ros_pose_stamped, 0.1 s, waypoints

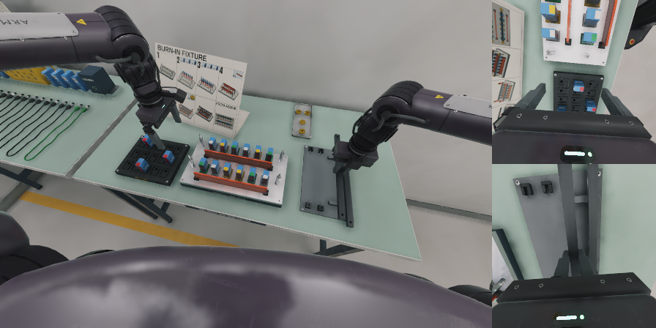R 461 -302 78, 0 0 -100, -17 -99 0, 17. L 508 283 178, 0 -1 -100, -99 16 0, 110. Base. Camera 126 4 604, 54 4 -84, 7 -100 0
right_pose: {position: {x: 0.4613, y: -0.3019, z: 0.0776}, orientation: {x: 0.997, y: -0.083, z: -0.001, w: 0.002}}
right_gripper: {position: 0.0174}
left_pose: {position: {x: 0.5081, y: 0.2832, z: 0.1779}, orientation: {x: 0.648, y: -0.761, z: 0.001, w: 0.004}}
left_gripper: {position: 0.1097}
base: {forward: 0.0000, left: 0.0000, turn_left: 0.000}

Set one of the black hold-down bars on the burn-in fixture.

right_pose: {position: {x: 0.4602, y: -0.3026, z: 0.1130}, orientation: {x: 0.997, y: -0.083, z: -0.003, w: -0.002}}
right_gripper: {position: 0.0000}
left_pose: {position: {x: 0.5081, y: 0.2838, z: 0.1777}, orientation: {x: 0.654, y: -0.757, z: 0.001, w: 0.003}}
